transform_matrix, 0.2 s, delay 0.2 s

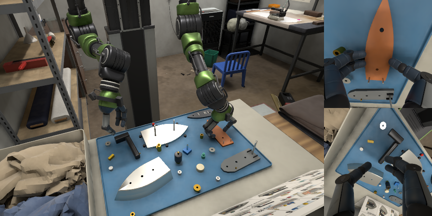R 420 -203 957, 0 0 -100, -75 67 0, 29, tips 0 -23 145, 12 23 147, -12 23 147. L 469 212 812, 0 0 -100, 2 100 0, 45, tips 0 30 128, 12 -32 131, -12 -32 131. Base. Camera 975 -220 1419, -76 27 -59, 36 93 -4
right matrix: -0.665 -0.746 0.005 0.420 -0.746 0.665 0.001 -0.203 -0.004 -0.003 -1.000 0.957; gripper: 0.029; thumb: 0.000 -0.023 0.145; index: 0.012 0.023 0.147; middle: -0.012 0.023 0.147
left matrix: -1.000 0.018 0.000 0.469 0.018 1.000 -0.002 0.212 0.000 -0.002 -1.000 0.812; gripper: 0.045; thumb: 0.000 0.030 0.128; index: 0.012 -0.032 0.131; middle: -0.012 -0.032 0.131
base: 0.000 0.000 0.000

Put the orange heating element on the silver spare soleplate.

right matrix: -0.665 -0.746 0.006 0.419 -0.746 0.665 0.000 -0.203 -0.004 -0.004 -1.000 0.957; gripper: 0.030; thumb: 0.000 -0.024 0.145; index: 0.012 0.023 0.146; middle: -0.012 0.023 0.146
left matrix: -0.994 0.105 -0.001 0.464 0.105 0.994 -0.002 0.199 0.001 -0.002 -1.000 0.842; gripper: 0.030; thumb: 0.000 0.015 0.121; index: 0.012 -0.019 0.126; middle: -0.012 -0.018 0.126
